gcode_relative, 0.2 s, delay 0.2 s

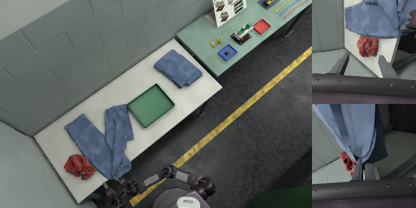R 568 223 13, 88 23 -42, -47 20 -86, 3. L 518 288 248, 82 -1 -57, -57 0 -82, 66. Base. Camera 211 113 2206, 27 -24 -93, -64 -77 1

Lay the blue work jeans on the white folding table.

T1 G91 G1 X-19.6 Y-4.6 Z9.2 A0.0 B0.0 C-0.2 S24.5
